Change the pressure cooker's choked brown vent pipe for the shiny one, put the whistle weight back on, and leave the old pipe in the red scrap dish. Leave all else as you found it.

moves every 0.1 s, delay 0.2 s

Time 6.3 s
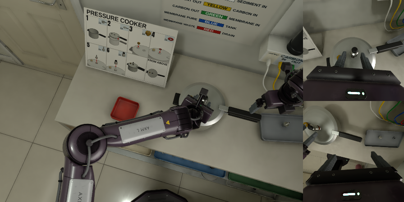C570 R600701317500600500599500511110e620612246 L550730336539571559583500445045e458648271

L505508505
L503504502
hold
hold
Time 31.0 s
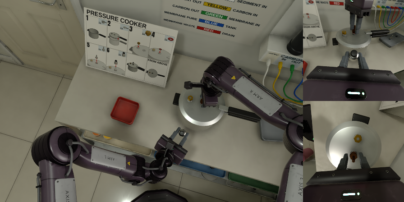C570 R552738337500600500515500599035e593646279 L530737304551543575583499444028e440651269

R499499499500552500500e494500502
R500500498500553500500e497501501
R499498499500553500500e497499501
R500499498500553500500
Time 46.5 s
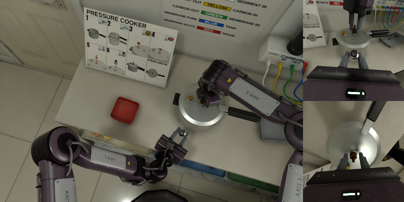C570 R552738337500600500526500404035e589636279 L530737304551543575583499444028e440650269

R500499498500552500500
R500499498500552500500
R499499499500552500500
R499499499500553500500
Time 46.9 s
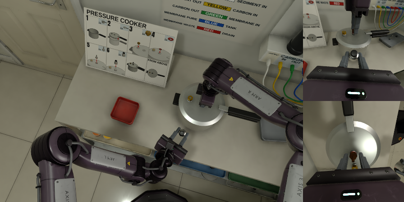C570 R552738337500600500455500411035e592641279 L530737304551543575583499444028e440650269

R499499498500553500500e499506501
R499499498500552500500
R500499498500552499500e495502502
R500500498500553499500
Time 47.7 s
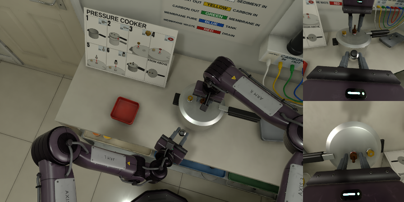C570 R552738337500600500413500548035e593645279 L530737304551543575583499444028e440650269

R498498499500552500500e495500502
R499500498500552500500e494498502
R499499499500553500500e497500501
R500499498500553500500e497501501
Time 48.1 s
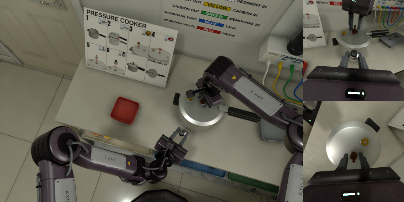C570 R552738337500600500474500597035e593645279 L530737304551543575583499444028e440650269

R500499498500552499500
R500499498500552499500e495501502
R500499498500553500500
R499498499500553501500e497500501
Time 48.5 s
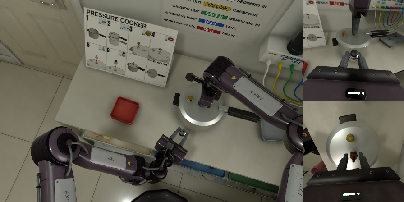C570 R552738337500600500552500585035e593645279 L530736304551543575583499444028e440650269

R499500498500552500500e494498502
R498498499500552500500e494498502
R499499498500553500500
R500499498500549500500
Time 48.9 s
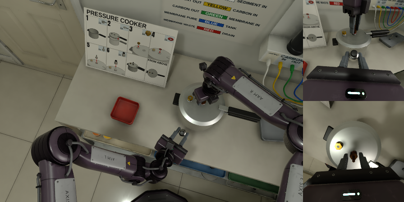C570 R552738337500600500598500522035e592644279 L530736304551543575583499444028e440650269

R500499498500530500500
R500499499500510500500
hold
R499499498500500500466
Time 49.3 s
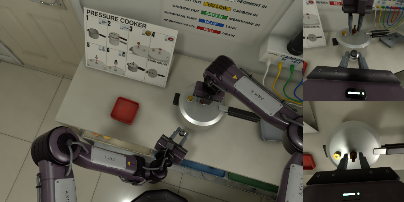C570 R552738337500600500597500475035e593647279 L530737304551543575583499444028e440650269

R499499498
hold
hold
hold
hold
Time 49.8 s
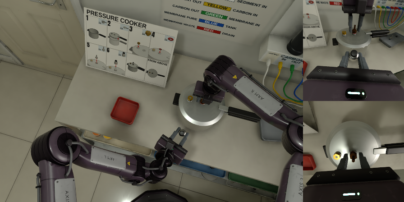C570 R552738337500600500597500474026e593647279 L530737304551543575583499444028e440650269

hold
hold
R499499499500477500500
R499499499500455500500e493491502
R499499499501448500500
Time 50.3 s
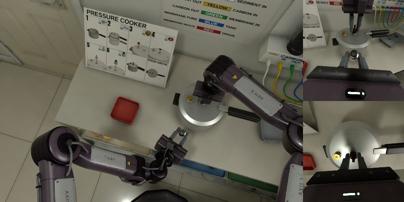C570 R552738337500600500599500488024e593647279 L530737304551543575583499444028e440650269

R499499499500448500500
R499499498500448500500e493489501
R499499498501447500500
R499499498500447500500
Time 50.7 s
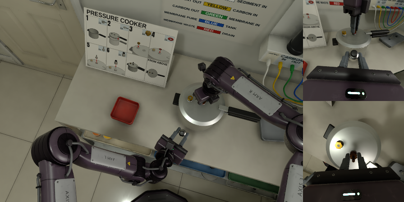C570 R552738337500600500578500563024e591641279 L530737304551543575583499444028e440650269

R499499498500448500500
R498499498500448500500e494495501
R498499498500447500500e495502502
R498499498500447500500
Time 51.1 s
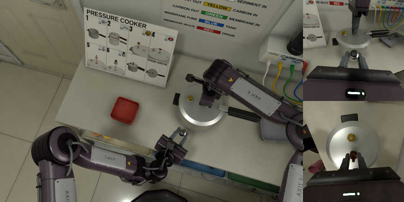C570 R552738337500600500509500600024e590637279 L530737304551543575583499444028e440650269

R498499498500447500500e495502502
R498499497500448500500e498506502
R499498497500448500500
R499498497500447500500e495501502
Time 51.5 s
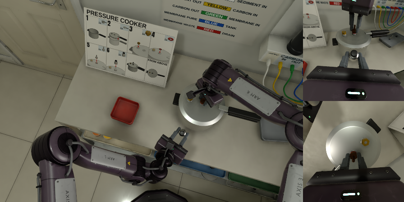C570 R552738337500600500434500575024e590638279 L530737304551543575583499444028e440650269

R499498497500447500500e497505502
R498498497500448500500
R498499497500448500500e496503502
R499498497500447500500e497505502
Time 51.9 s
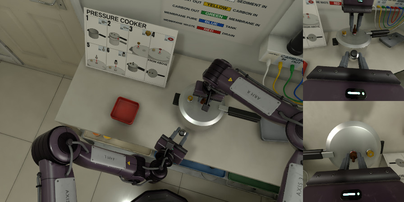C570 R552738337500600500400500504024e590637279 L530737304551543575583499444028e440650269

R499498497500448500500
R499498497500448500500e495501502
R499498498500447500500e497505502
R500498498500447500500e496503502
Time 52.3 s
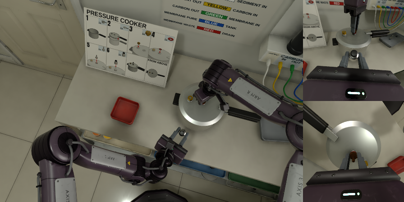C570 R552737337500600500428500431024e590637279 L530737304551543575583499444028e440650269

R500498498500448500500e496503502
R500498498500448500500
R500498498500451500500e496503502
R500498498500470500500
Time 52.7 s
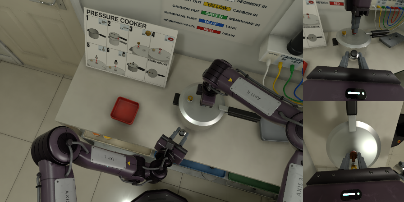C570 R552737337500600500500500400024e590637279 L530737304551543575583499444028e440650269

R500497498500490500500
hold
hold
hold
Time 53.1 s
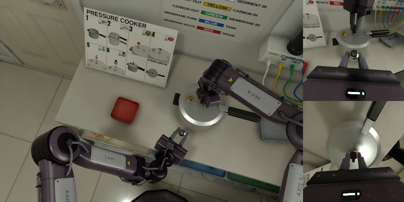C570 R552737337500600500527500404024e590637279 L530737304551543575583499444028e440650269

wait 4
R499499498
hold
hold
hold
R500499498500500500514
R500498498500500500511
hold
hold
hold
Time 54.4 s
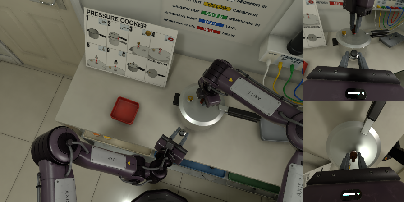C570 R552737337500600500527500404024e590637279 L530737304551543575583499444028e440650269

hold
hold
hold
R499500498
hold
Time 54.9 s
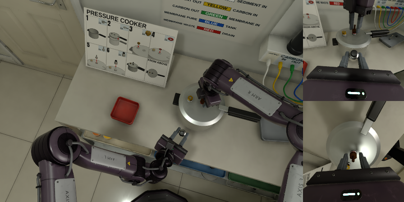C570 R552737337500600500526500404035e590637279 L530737304551543575583499444028e440650269

hold
hold
R500499499500522500500
R499499499500545500500
R499500498500552499500
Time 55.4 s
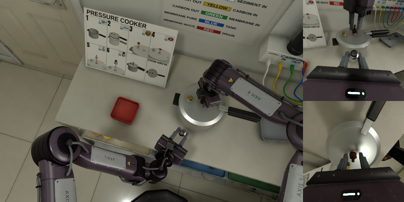C570 R552737337500600500522500402035e591638279 L530737304551543575583499444028e440650269

R500499498500552499500
R500499498500552500500
R499499499500553500500
R499499499500553500500e495503502
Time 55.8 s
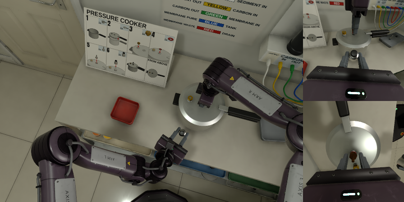C570 R552737337500600500446500416035e593644279 L530737304551543575583499444028e440650269

R500499498500552500500
R499498499501552500500e497499501
R500500498500553500500
R499499499500553500500e495502502
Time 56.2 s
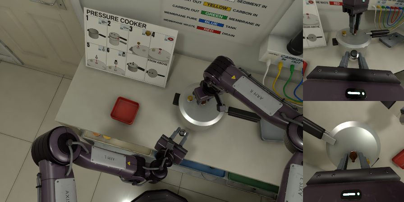C570 R552737337500600500402500480035e593645279 L530737304551543575583499444028e440650269

R500500498500552500500e494499502
R499498499500552500500
R499499498500552500500e495503502
R499499497500553500500e494500502
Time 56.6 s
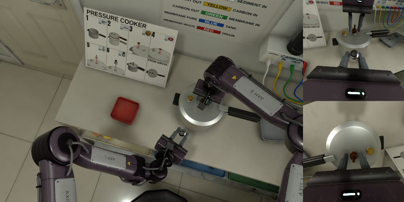C570 R552737337500600500418500557035e593645279 L530737304551543575583499444028e440650269

R499498498500552500500e494499502
R499499498500552500500
R499499499500553500500e495502502
R500500498500553500500e494499502
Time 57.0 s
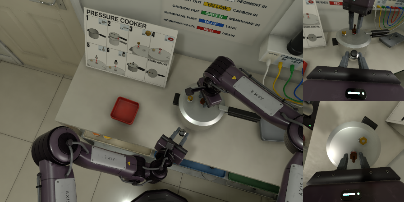C570 R552737337500600500484500599035e593645279 L530736304551543575583499444028e440650269

R499499499500552500500e494499502
R499499498500552500500
R500498498500553500500e494501502
R500499498500553500500e494498502
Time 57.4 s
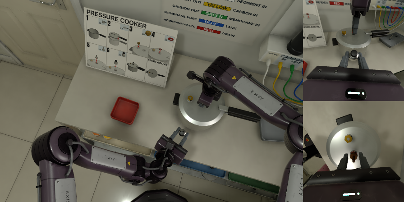C570 R552737337500600500560500580035e593645279 L530737304551543575583499444028e440650269

R499498499500552500500e495502502
R500500498500552500500
R500500498500549500500e499508501
R500499498500531500500
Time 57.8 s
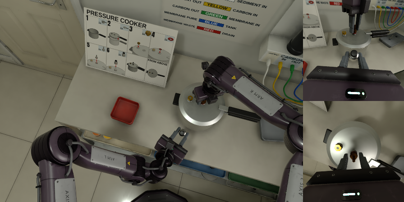C570 R552737337500600500599500512035e593646279 L530737304551543575583499444028e440650269

hold
hold
R499499498500500500466
hold
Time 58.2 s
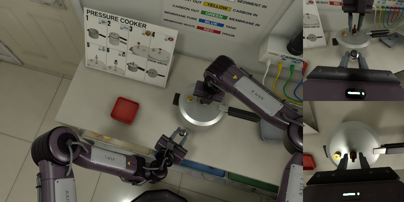C570 R552737337500600500597500475035e593647279 L530737304551543575583499444028e440650269

hold
hold
hold
hold
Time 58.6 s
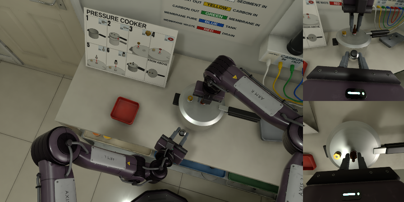C570 R552737337500600500597500474024e593647279 L530737304551543575583499444028e440650269

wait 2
R499499499500477500500
R499499499500455500500
R499499499500448500500
R499499499500448500500e491488502
R499499499500447500500
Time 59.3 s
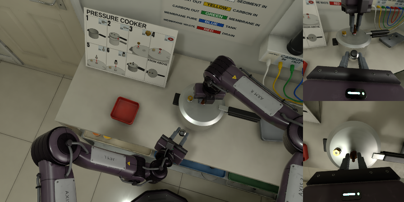C570 R552737337500600500598500518024e593645279 L530736304551543575583499444028e440650269

R499499498500447500500
R498499498500448500500
R498499498500448500500
R498499498500447500500
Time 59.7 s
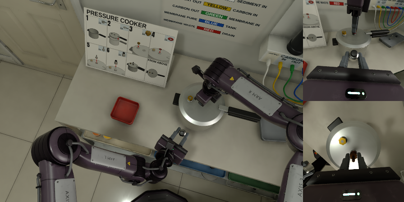C570 R552737337500600500555500583024e591639279 L530737304551543575583499444028e440650269

R498499498500447500500e496499501
R498499498500447500500
R498499498500448500500e496503502
R498499497500448500500e500506501
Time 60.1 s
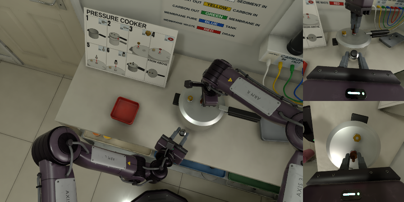C570 R552737337500600500478500598024e590637279 L530737304551543575583499444028e440650269

R498499497500448500500
R498499497499447500500e496504502
R498499497499447500500
R499499497500448500500e496503502
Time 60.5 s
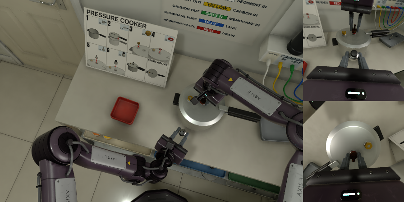C570 R552737337500600500415500552024e590637279 L530737304551543575583499444028e440650269

R499499497500447500500e499504501
R499499497500447500500
R499499497499448500500e495502502
R499499497499448500500e496505502
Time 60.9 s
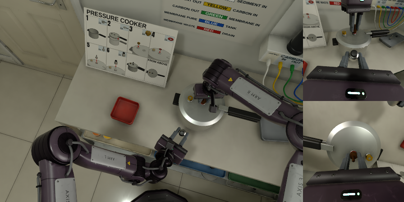C570 R552737337500600500403500474024e590637279 L530737304551543575583499444028e440650269

R499499497500448500500e498503501
R500499497500447500500e496503502
R500499498500448500500e496503502
R500499498500448500500
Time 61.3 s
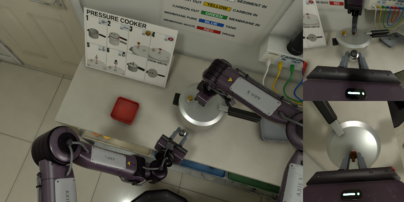C570 R552737337500600500452500412024e590637279 L530737304551543575583499444028e440650269

R500499498500451500500e492497502
R500498498500470500500
R500498499500490500500
hold
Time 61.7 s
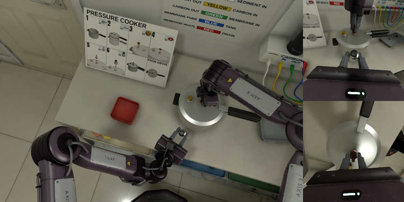C570 R552737337500600500523500403024e589636279 L530737304551543575583499444028e440650269

hold
hold
hold
hold
hold
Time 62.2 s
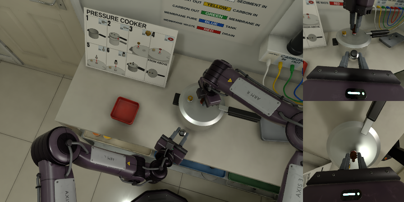C570 R552737337499600500526500404024e589636279 L530737304551543575583499444028e440650269

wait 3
R500498498
R500497498
R499496499
R499495499
R499494498
R499494497
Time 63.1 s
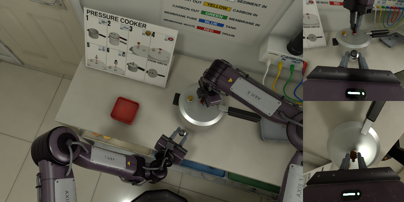C570 R552736337500600500526500404024e589635278 L530737304551543575583499444028e440650269

R499494498
R500494498
R500494498
R499494498
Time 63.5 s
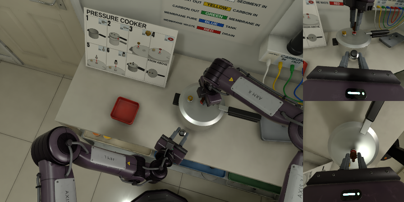C570 R552734337500600500526500404024e590634278 L530737304551543575583499444028e440650269

R499493499
R499494499
R499496499
hold
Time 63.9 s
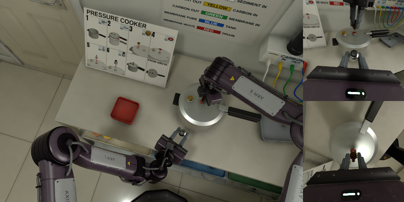C570 R552731337499600500526500404024e590632278 L530737304551543575583499444028e440650269

hold
R500499498
L498499498
R497495498 L492498497501499500500e492504498
R493490498 L484498496501497500500e484508497
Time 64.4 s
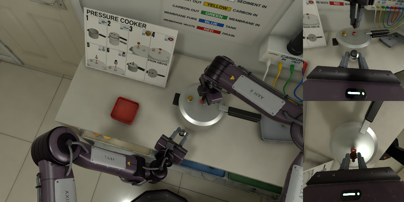C570 R552731337500600500526500404024e590632278 L530737304551543575583499444028e440650269

R487484498 L473498493500496499500e474511494
R482482497500501500500 L464498491500495499500e467512488
R475486496501506502500 L456498490500494500500e460515485
R470494495502512505500 L451498490501493500500e457517479
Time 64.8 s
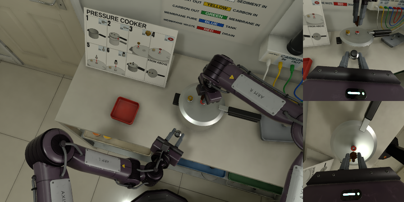C570 R548726337499600500526500403024e588629278 L521736302547543577586499448028e429654266

R469498495502515507500 L450497489501492500500e455518473
R469500497502516507500 L450497488501492500500e454518467
R468501497502516507500 L452497489501493500500e455515462
R467501496503515507500 L453497489501493500500e457509458
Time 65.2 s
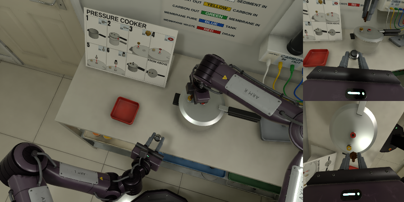C570 R535724335492600503508504400024e587632278 L500735297538543582591499458028e410662254

R467501496503515507500 L452498489500492499500e459508451
R468501497503515507500 L451498490500492499500e461505443
R469500498503515507500 L451499489500493500500e466501438
R469501498502515507500 L451499488500493500500e473496438
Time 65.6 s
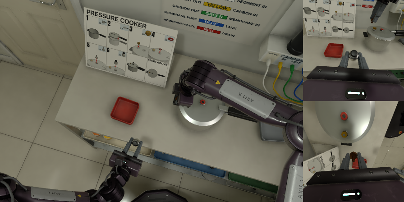C570 R520724334483598509483507402024e586636280 L478734292529543586595499469028e392665231

R469500498502516507500 L452498488501493500500e479492438
R469500498503516507500 L452498489501493500500e486488443
R470499497503515506500 L452498488500492500500e491483449
R470500497502515506500 L453497488500492501500
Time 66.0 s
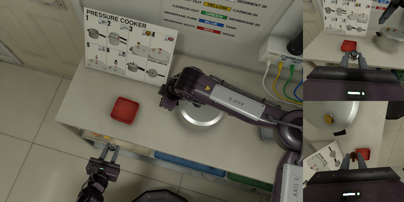C570 R506725333476596517459507409024e582640281 L456734287519542589598499479028e383662203

R470500497503515507500 L457497490500493501500
R471501497503515507500 L462498492500495500500
R472502497503515507500 L473498494500496500500e501487483
R472504498503515507500 L483498495500497500500e500491492
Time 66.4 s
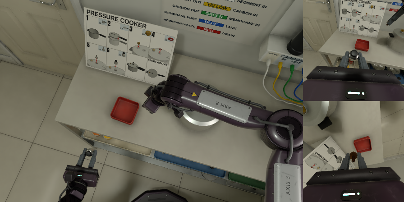C570 R492725331472592527439505421024e576644283 L436733282509542590599499490028e382654186

R474509500503512507500 L492498497500498500500
R477516500504508506500
R479521502505504506500
R481525502506501505500
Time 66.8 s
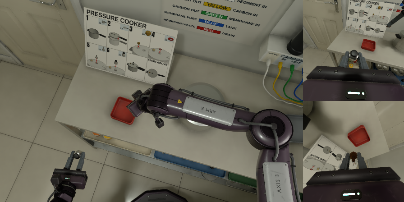C570 R479729331470588536424500435024e569649283 L429733280506542590600499494028e383651183

R483528503507500505500
R484530504507500505500
R485532503507500505500
R488533503506500505500
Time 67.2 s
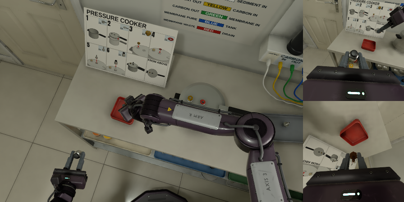C570 R470741332464582544422500437024e563659283 L429733280506542590600499494028e383651183

R492534501504499503500
R497534501
R500531500
R502526499
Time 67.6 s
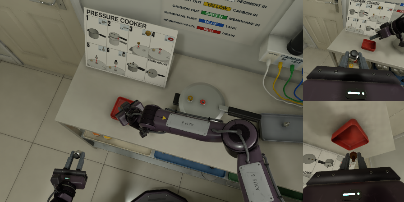C570 R465756334460577549422500437024e558669280 L429733280506542590600499494028e383651183

R502519498
R502513498
R502506498
R502501499
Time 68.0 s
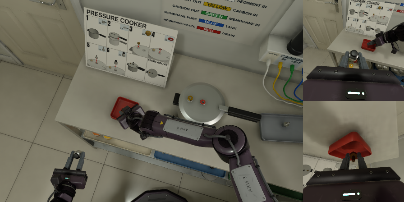C570 R465767334459577550423500437024e556674278 L429733280506542590600499494028e383651183

hold
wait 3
R503499500 L503499499
hold
hold
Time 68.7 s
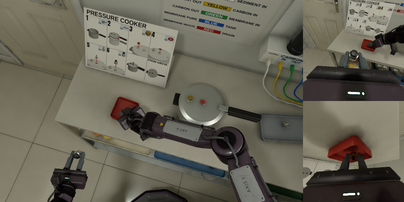C570 R465768334459577550423500437024e556674278 L429733280506542590600499494028e383651184

hold
R501499499
R501500499
R501502499
R501502499
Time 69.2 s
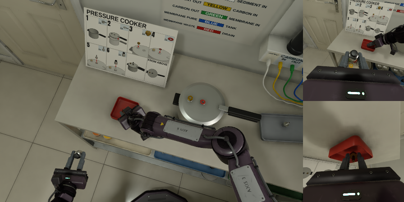C570 R466768334460577550423500437024e556675278 L430733280506542590600499494028e383651184

R501502499
hold
R501501499
hold
